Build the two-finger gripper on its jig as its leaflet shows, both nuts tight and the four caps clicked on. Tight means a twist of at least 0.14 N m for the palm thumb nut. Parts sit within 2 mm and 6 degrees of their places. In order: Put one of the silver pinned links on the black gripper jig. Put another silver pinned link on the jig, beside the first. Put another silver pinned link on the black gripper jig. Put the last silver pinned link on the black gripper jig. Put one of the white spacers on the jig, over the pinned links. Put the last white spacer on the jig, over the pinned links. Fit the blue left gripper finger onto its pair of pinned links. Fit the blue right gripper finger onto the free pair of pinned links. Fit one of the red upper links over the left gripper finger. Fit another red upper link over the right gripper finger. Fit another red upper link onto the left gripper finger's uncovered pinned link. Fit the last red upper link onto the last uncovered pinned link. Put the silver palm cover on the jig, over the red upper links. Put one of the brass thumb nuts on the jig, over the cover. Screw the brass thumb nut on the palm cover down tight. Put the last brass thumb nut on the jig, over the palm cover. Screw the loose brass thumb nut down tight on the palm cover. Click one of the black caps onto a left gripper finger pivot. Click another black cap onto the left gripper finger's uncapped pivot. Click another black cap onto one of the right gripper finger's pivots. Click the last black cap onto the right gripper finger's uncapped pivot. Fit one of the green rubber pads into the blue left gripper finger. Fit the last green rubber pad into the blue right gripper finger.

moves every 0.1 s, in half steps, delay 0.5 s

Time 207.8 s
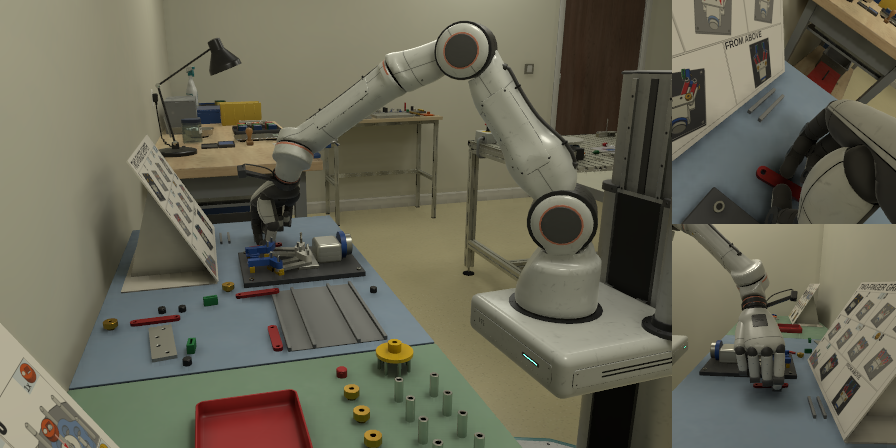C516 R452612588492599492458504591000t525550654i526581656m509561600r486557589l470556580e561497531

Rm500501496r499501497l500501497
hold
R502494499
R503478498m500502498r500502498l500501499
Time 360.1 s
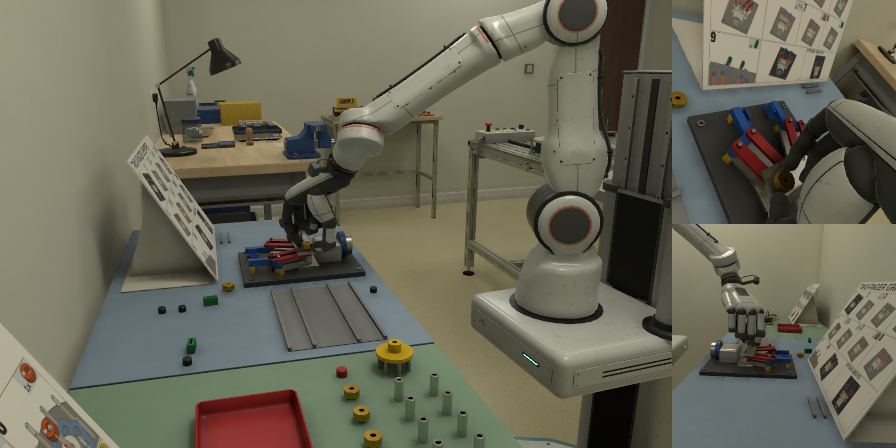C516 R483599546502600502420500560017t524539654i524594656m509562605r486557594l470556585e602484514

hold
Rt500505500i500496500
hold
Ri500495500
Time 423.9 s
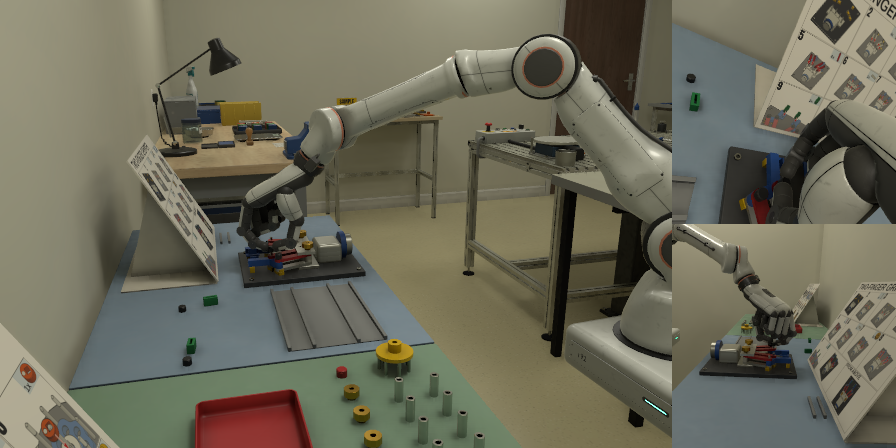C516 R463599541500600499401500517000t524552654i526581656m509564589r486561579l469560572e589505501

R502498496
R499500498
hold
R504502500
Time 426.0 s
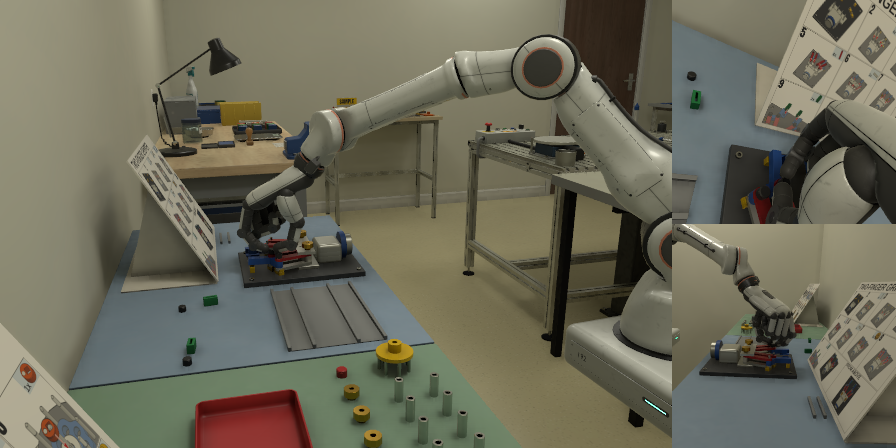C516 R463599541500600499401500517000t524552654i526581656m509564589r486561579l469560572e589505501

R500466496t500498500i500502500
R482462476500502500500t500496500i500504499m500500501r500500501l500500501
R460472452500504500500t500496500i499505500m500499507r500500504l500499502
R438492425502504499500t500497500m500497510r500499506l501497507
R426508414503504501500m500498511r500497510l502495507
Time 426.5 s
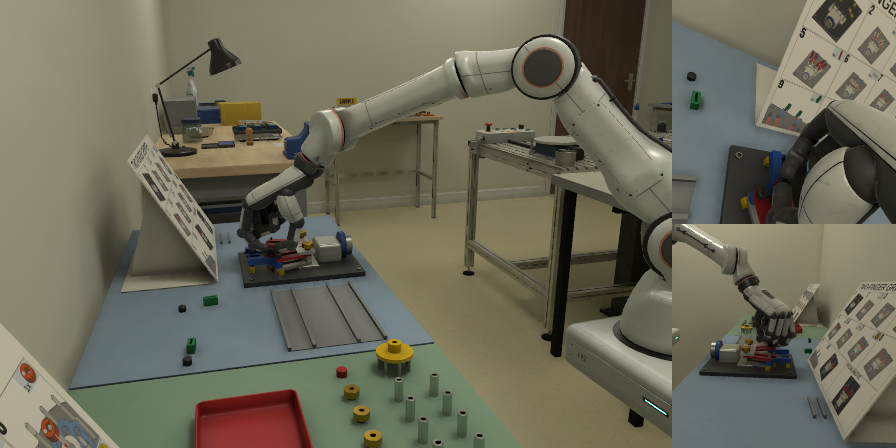C516 R463598541500600499401500517000t525552654i526581657m509564589r486561579l469560572e589505501

R423516405501506502500m499499509l501498507
R427518404501506502500r499500504l500500504
R429520400501506502500r500500503l500501504
R434522404501506502500m500501502
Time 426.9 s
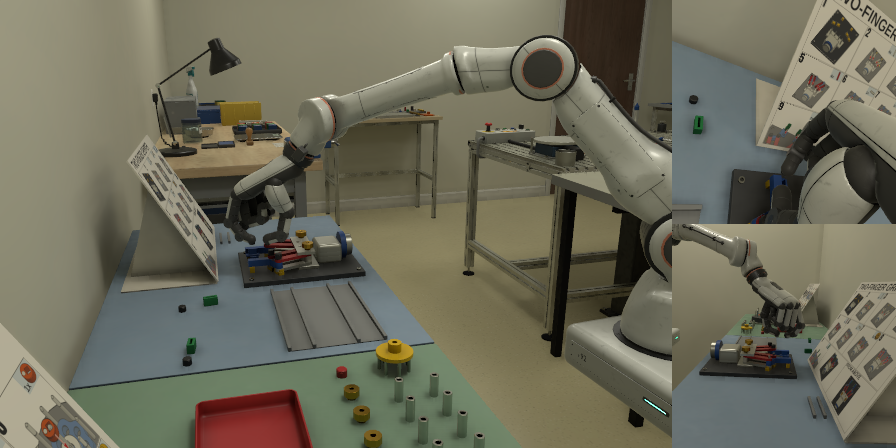C516 R455593532500600499402500519005t524548654i525586656m509562595r486561583l469558575e585507498

R448520419r500499502
R466518439501502502500r500499502l501499501
R482514469
R494512487r500499501
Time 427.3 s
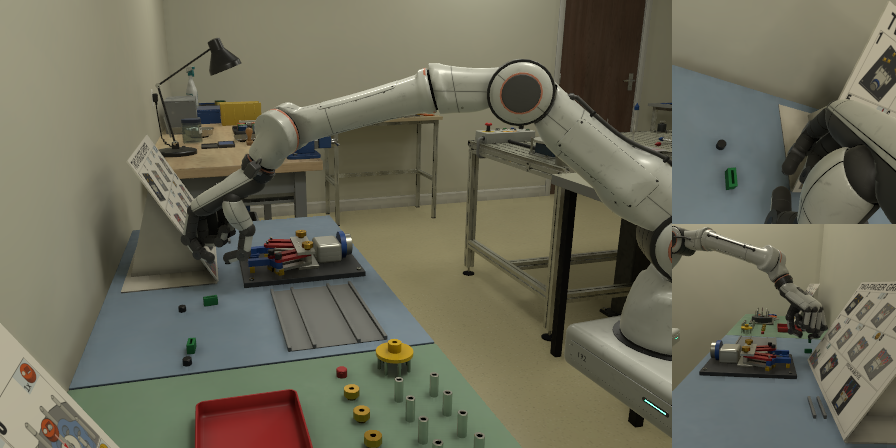C516 R440596514501600499403501523006t524547654i525587656m509561604r486559590l469556582e576514492

R502506499
R502500499
R500496500501500502500
R503498501
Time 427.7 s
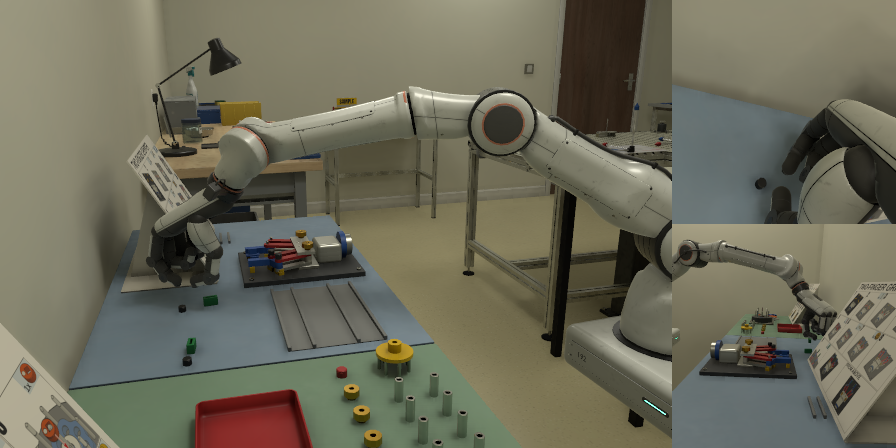C516 R430601498501600500403501526006t524547654i525587656m509562605r486558593l470556584e567525485

hold
hold
R498512494t500497500i500502500
R495526492
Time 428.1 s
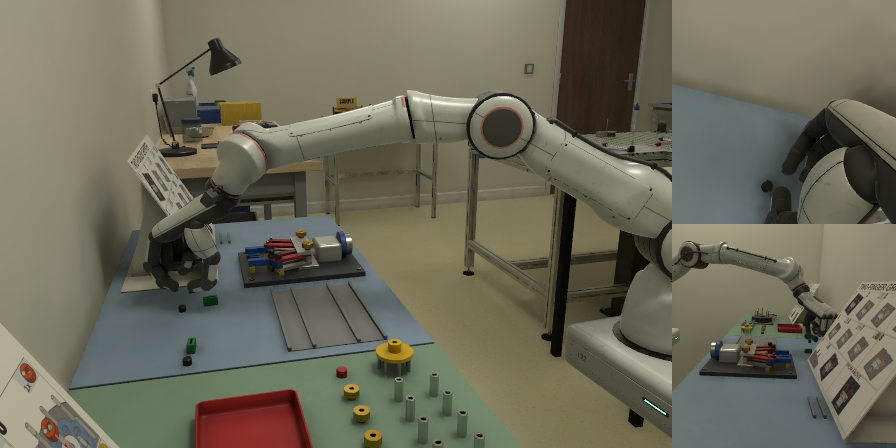C516 R429603497500600500403500526006t524547654i525587656m509562605r486557594l470555584e566526485

R495536492i500501500
R496534493
R498526497
R500514500
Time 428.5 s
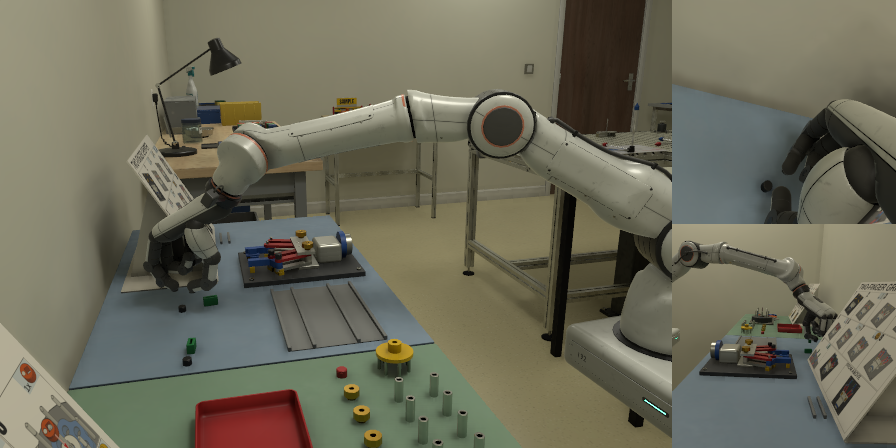C516 R429603497500600501403500526006t524547654i525587656m509562605r486557594l470555584e566526485

hold
R502500499
hold
hold
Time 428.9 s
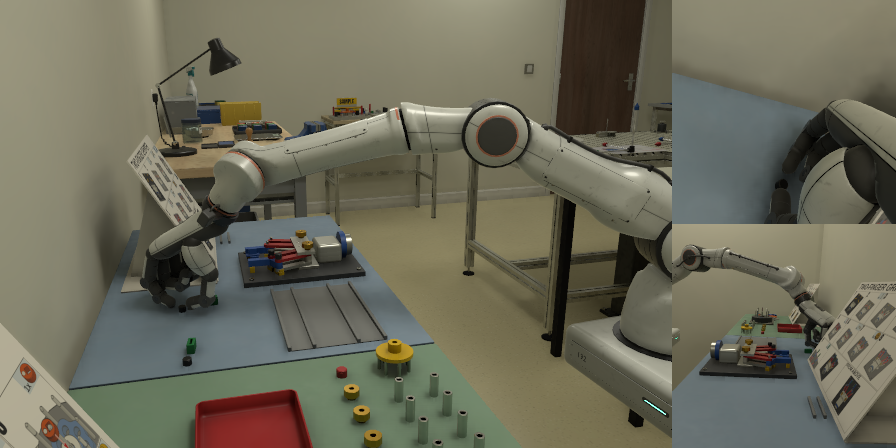C516 R428611496501600501403500526010t524544654i525589657m509562605r486557594l470555584e564529484

Rt500504500i500498500
Rt500506500i500495500
hold
Ri500495500
Rt500502500i501496500
Ri501496500
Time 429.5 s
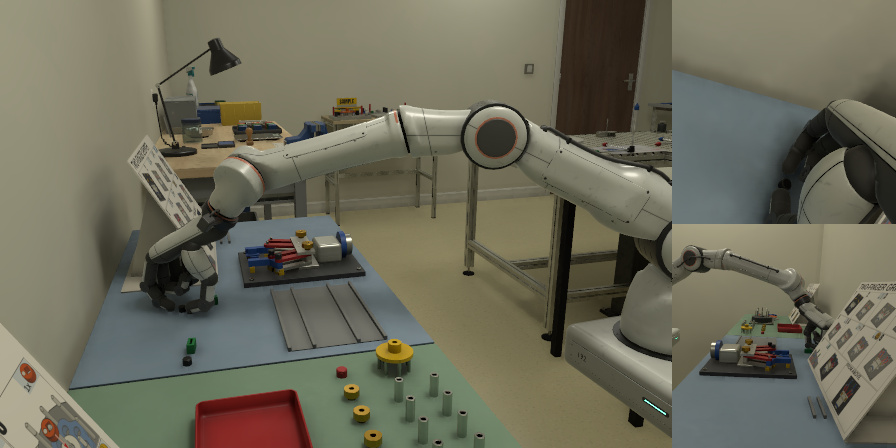C516 R427612496500600501403500526009t524545654i525588656m509562605r486557594l470555584e564530484

Rt500502500i500496500
Rt500499500i500499500
Rt500503498i500497498m500500497r500500497l500501498
Rt501506497i501495497m500500495r500500496l501500496
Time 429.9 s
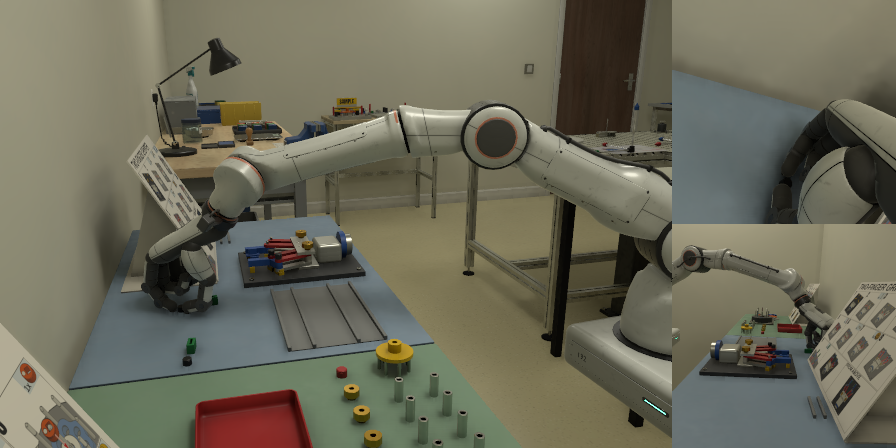C516 R427612496500600501403500526001t524550654i525584656m509562605r486557594l470555584e564530484

R503498501t501507497i501494497r500500496l501501496
R503490501t501507497i501493497m500500495r500500496l501501496
R501482502t501507498m500500496r500500496l501501496
R505470504m500500496r500501496
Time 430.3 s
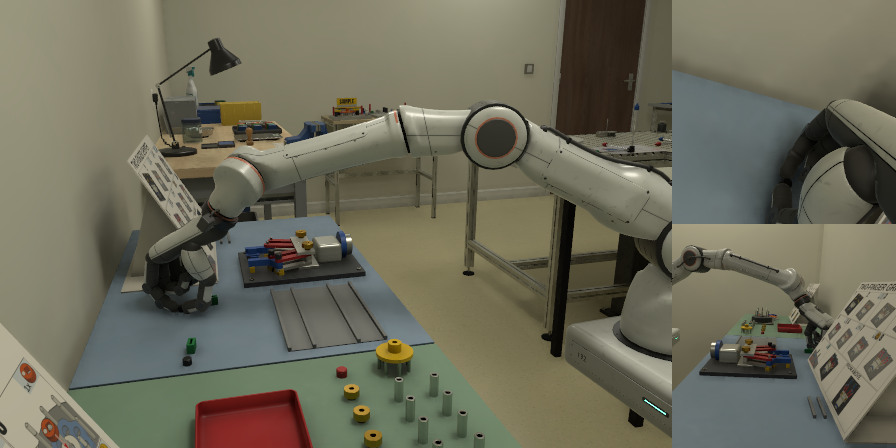C516 R427612496500600501403500526000t524550654i526581656m509562605r486557593l470555584e564530484

R515462512m500500496r500501496l500501497
R538462530m500500496r500501496l500501497
R561472551m500500496r499501496l500501497
R578480567500502500500m500500496r499501496l500501497
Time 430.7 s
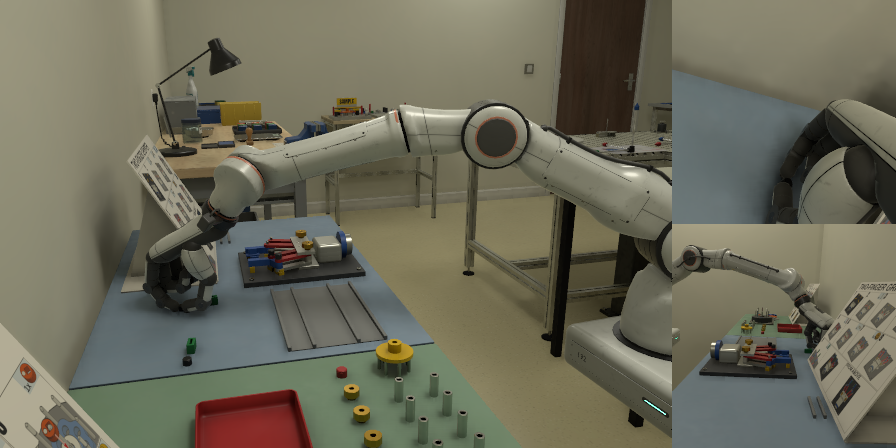C516 R427611496500600501403500526000t525552654i526581656m509562598r486557588l470556579e564529484

R583486575
R573486584499506498500m500501497r500502498l500501498
R557484597499512498500
R541482605499516498500
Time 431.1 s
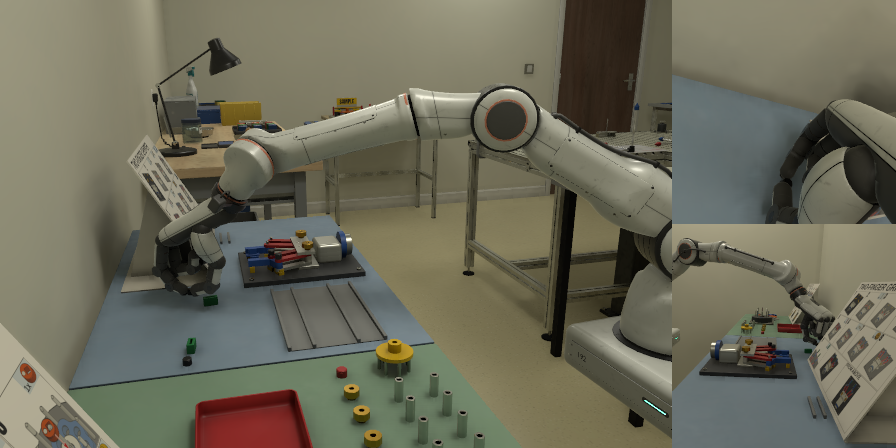C516 R433604501500600501403500526000t525552654i526581656m509562594r486558583l470558575e568523485

R530484607499518498500m500501500r499502499
R521484608499520498500
R518482610499522498500
R518482607500520500500
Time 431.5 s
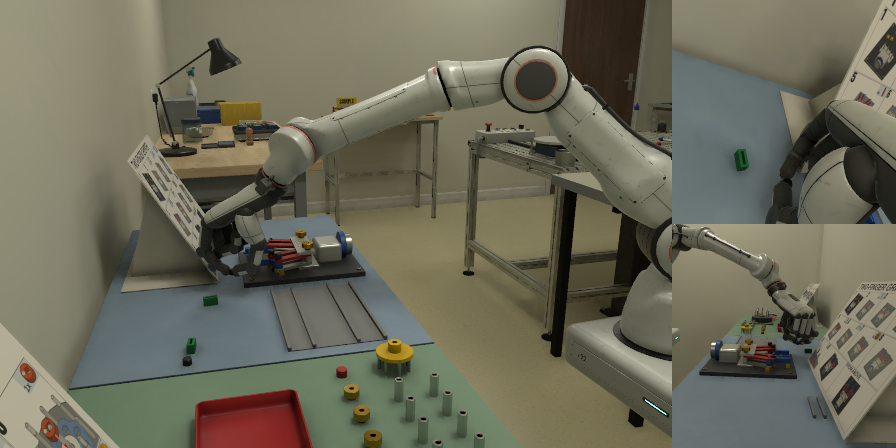C516 R450601521499600500405499531000t525552654i526581656m509563589r486560580l469559572e582508492

R518482600502518499500
R517486586502516499500
R515494564503514501500
R512500545503510501500
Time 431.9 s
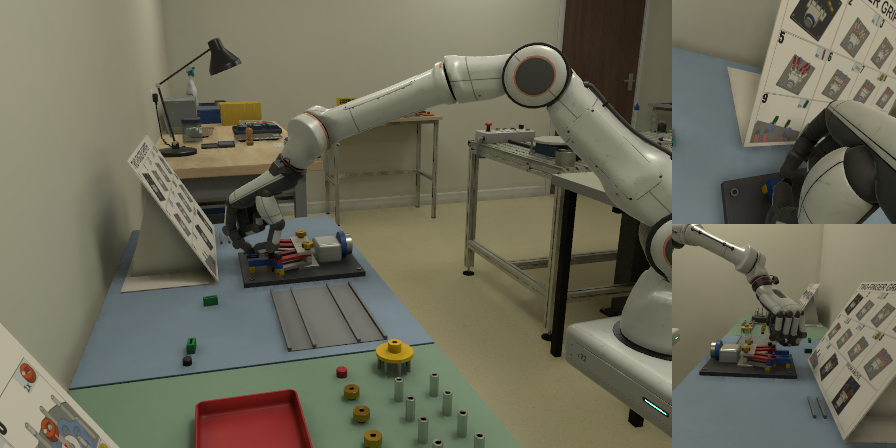C516 R456597545499600499411500545000t525552654i526581656m509564589r485561579l469559572e584509500

R508504528
R504508514500502500500
R501504502
R502500499
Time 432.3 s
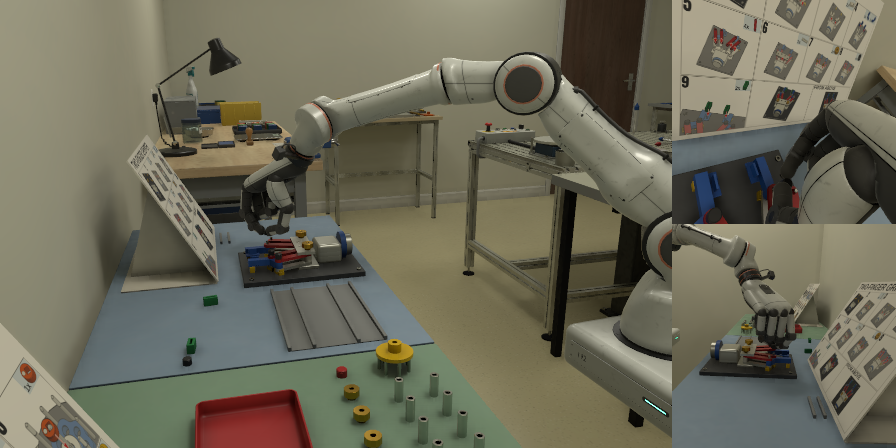C516 R459595563499600498416501554000t525552654i526581656m509564589r485561579l469559572e583511505

R502498499503500501500
hold
hold
R501500497
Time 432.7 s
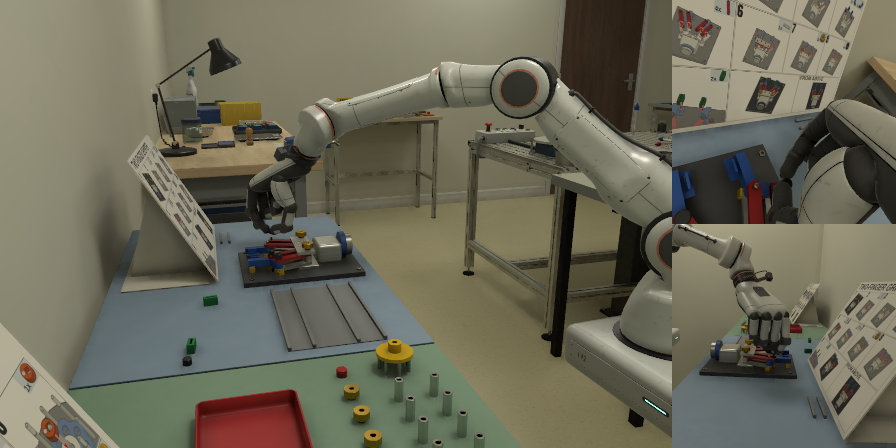C516 R460597568499600498418501557000t525552654i526581656m509564589r485561579l469559572e583513508

R500502496
hold
hold
R503498498
hold
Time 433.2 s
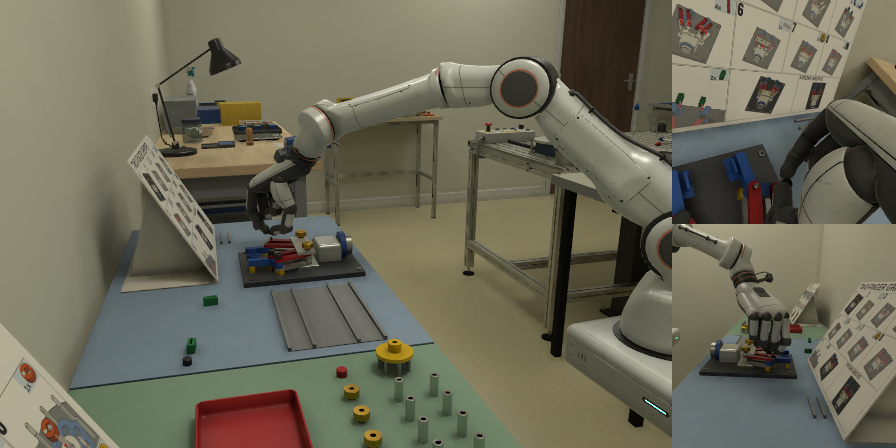C516 R460597569499600499418500557000t525552654i526581656m509564589r485561579l469559572e583513508

hold
R502498496
R502500496
R502502499
R501502502
R504500502
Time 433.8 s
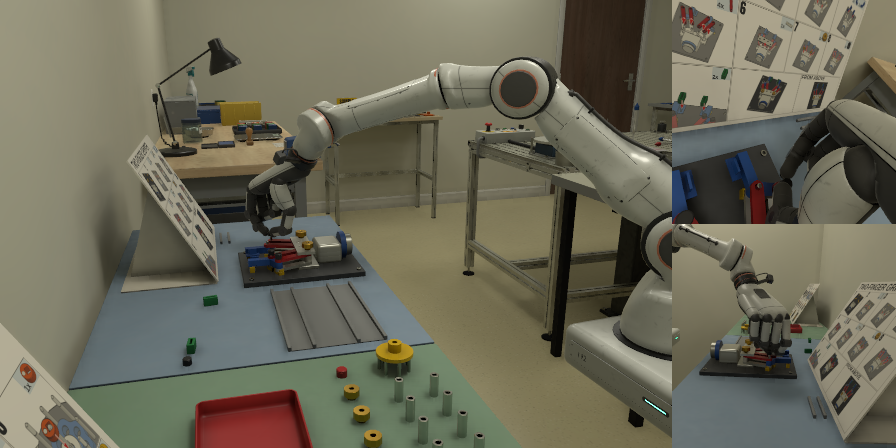C516 R459598568499600499418500557000t525552654i526581656m509564589r485561579l469559572e582513508

R507498500
R505498497
R501498494
R500498496
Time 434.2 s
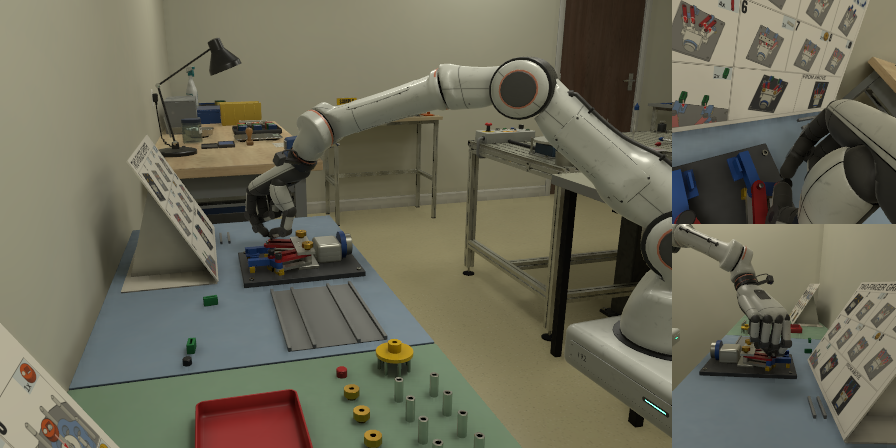C516 R459599568499600499418500557000t525552654i526581656m509564589r485561579l469559572e582514508

R499498498
R500500500
R504502500
hold
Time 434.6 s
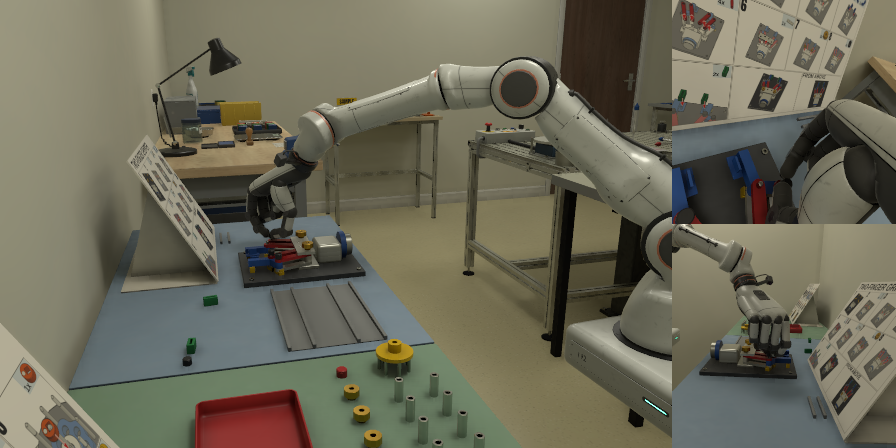C516 R460599568499600499418500557000t525552654i526581656m509564589r485561579l469559572e582513508

hold
hold
R502500499
R502502499
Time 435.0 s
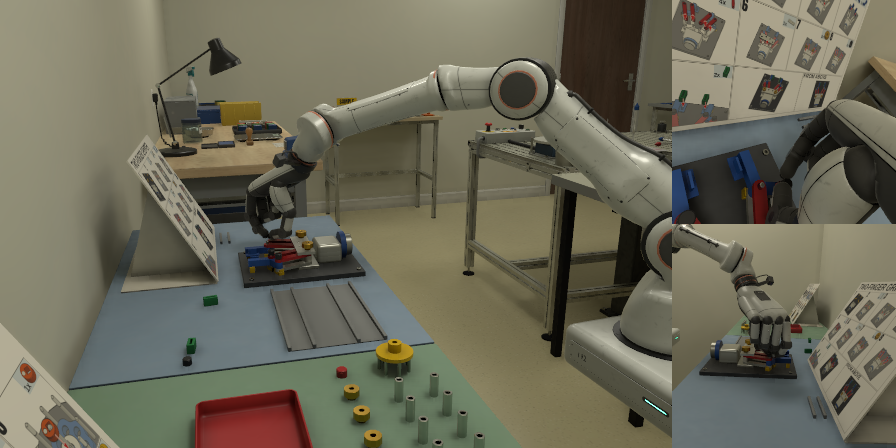C516 R459599568499600499418500557000t525552654i526581656m509564589r485561579l469559572e582514508

R503504498
hold
R503500498
R503496498
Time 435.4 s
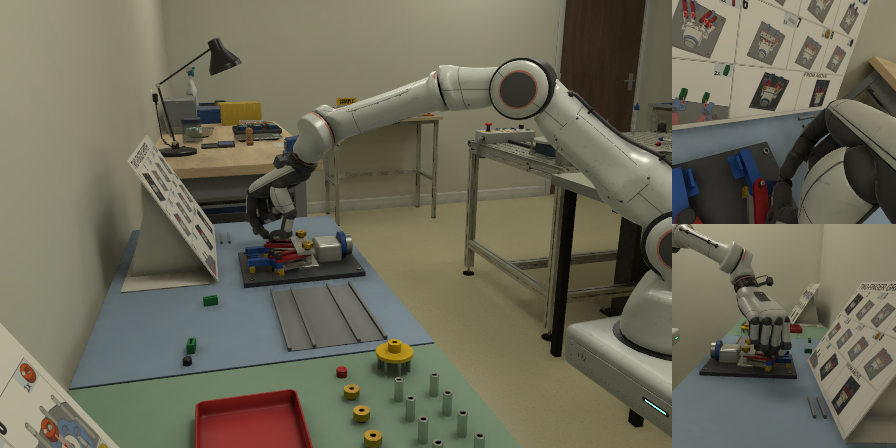C516 R460600568499600499418500557000t525552654i526581656m509564589r485561579l469559572e582514508

R503492498
R502488499
R502488499
hold
Rt500508497i502492497
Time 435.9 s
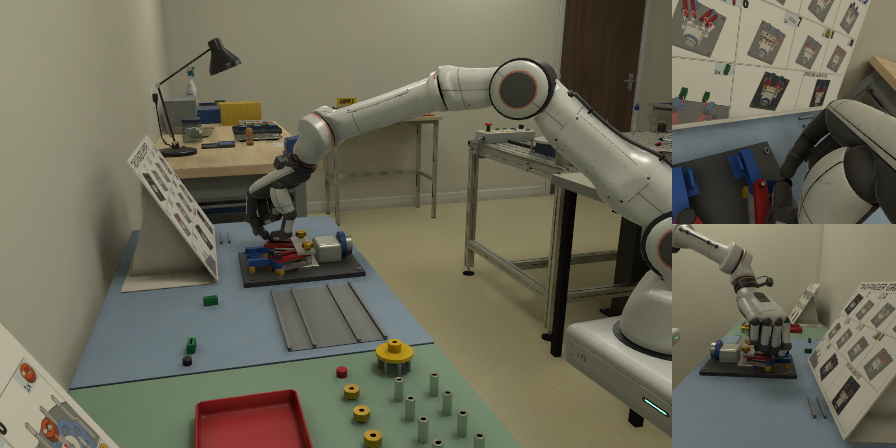C516 R459600568499600499418500557000t525552654i526581656m509564589r485561579l469559572e582514508

hold
Rt500506497i501494497
R502498499t500502499i500498499
R502500499t500499499i499501499
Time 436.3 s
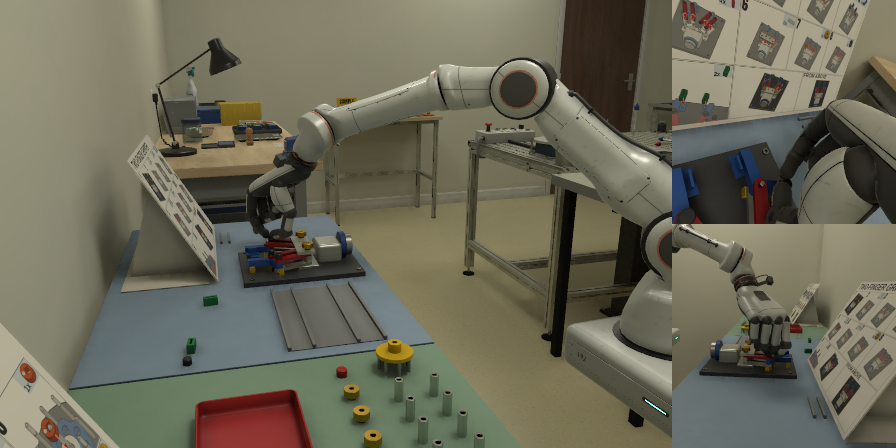C516 R460599568499600499418500557000t525552654i526580656m509564589r485561579l469559572e582513508

R503486501i499502499
R502468496t500498499i499503499
R492458472500498500500t500495500i499505500m500499503r500499502l500499502
R478464440500494500500m500499507r500498506l501498505
R467478412500492500500i500503501m500499508r500498505l501496506
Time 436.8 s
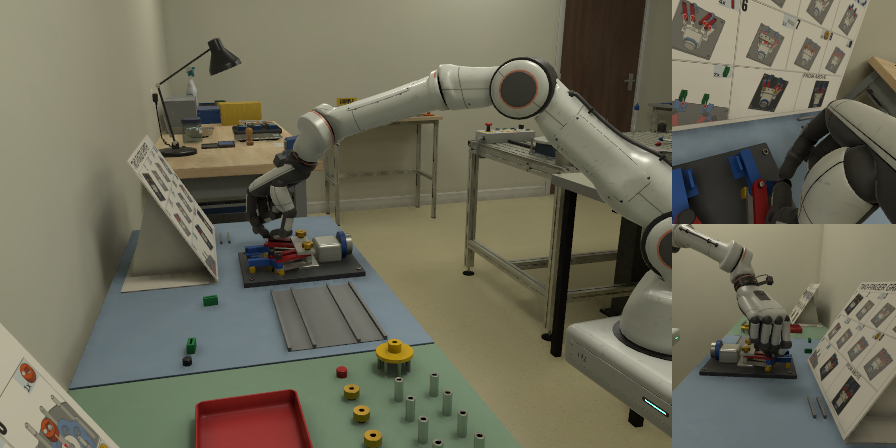C516 R459599568499600499418500557000t525552655i526580657m509564589r485561579l469559572e582513508

R464494392500492500500m500500509r500498509l501498507
R465504382502490499500i500501500m500502505r500500505l501499504
R469506380502490499500m500500503r500501505l501500503
R470506379500490500500m500500503r500500503l501500502
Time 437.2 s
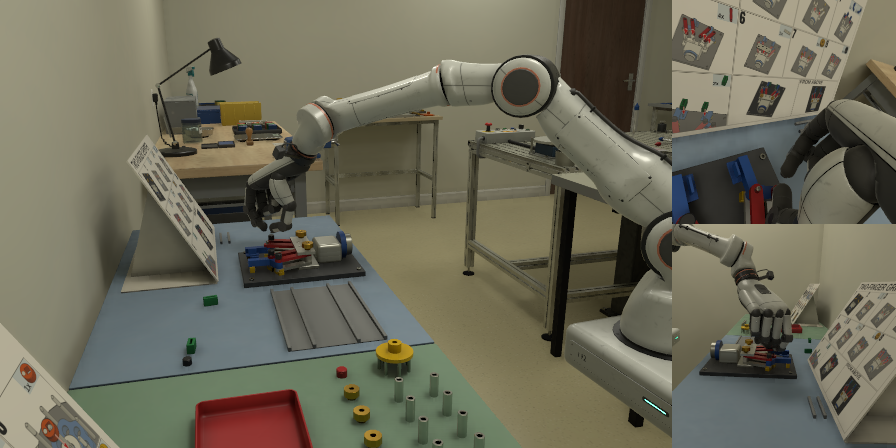C516 R459594566499600499418500557003t525549654i525584656m509564590r485561580l469559572e583512507

R471508381500490500500l500500503
R475508383500488500500m499500503r500499502
R480506383498488501500r500499502l500500502
R487506380498490501500m500499502
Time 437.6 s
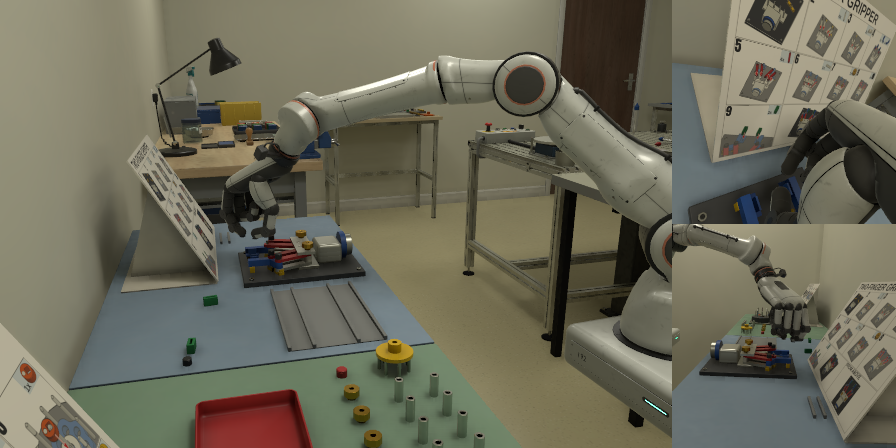C516 R451592544499600500414500552007t525546654i525587657m509563600r486558589l469556580e581511499

R493506381500490500500m500499502l501500501
R496506379500490500500
R500506381498490501500
R506508382497490499500
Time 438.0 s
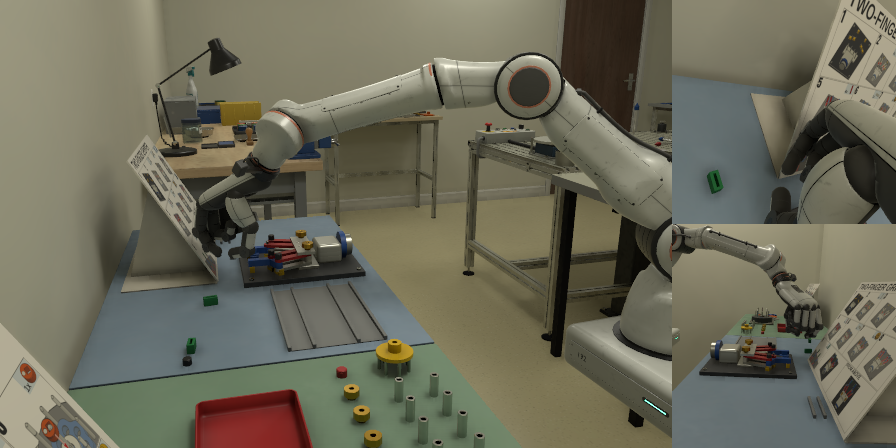C516 R444594517500600501410500545008t525546654i525587656m509563603r486558592l469555583e578512489

R509506380499490498500
R512506381500490500500
R515508386500490500500
R516512409500492500500
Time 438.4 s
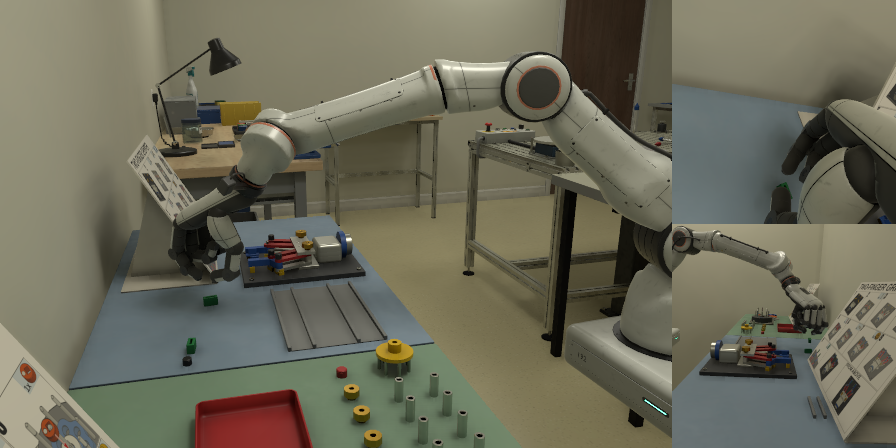C516 R441597487500600501407499537007t525546654i525587656m509562605r486557593l470555584e577511478

R512514438498494501500
R508514469497496499500
R505512490
R502506499
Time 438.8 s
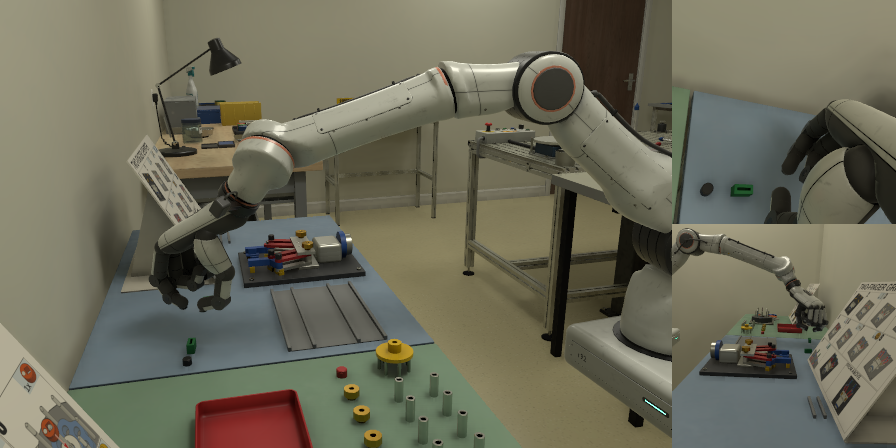C516 R443598464500600501405500530007t525546654i525587656m509562605r486557593l470555584e578511470

hold
hold
hold
hold
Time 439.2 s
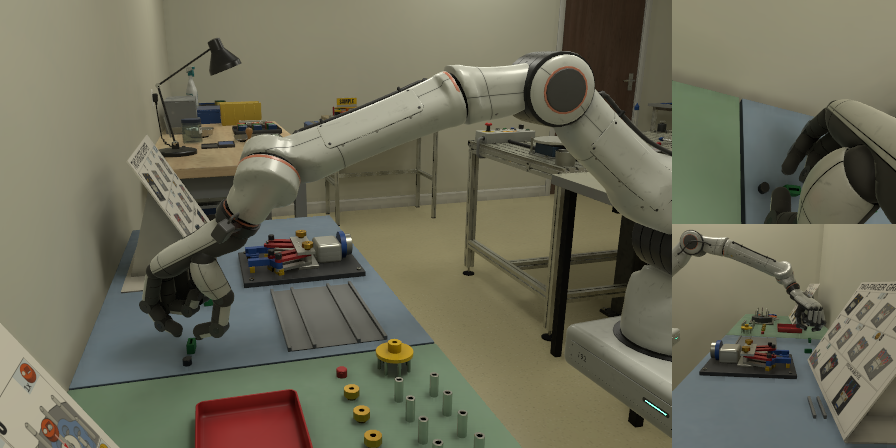C516 R445601449500600501403500526007t525546654i525587656m509562605r486557593l470555584e578512465

hold
R501498502
hold
hold
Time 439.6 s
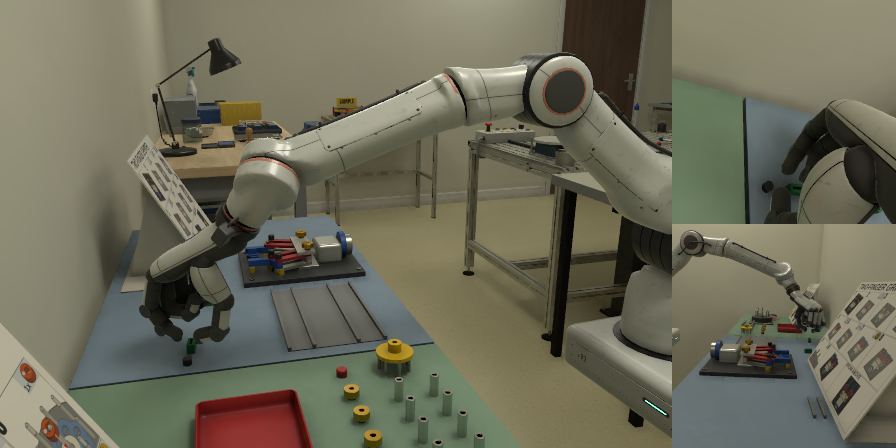C516 R445602449500600500403500526007t525546654i525587656m509562605r486557593l470555584e578512465

hold
R499512498t500498500i500502500
R495526496
R494536494
R497534495
R499528498
R500516500
hold
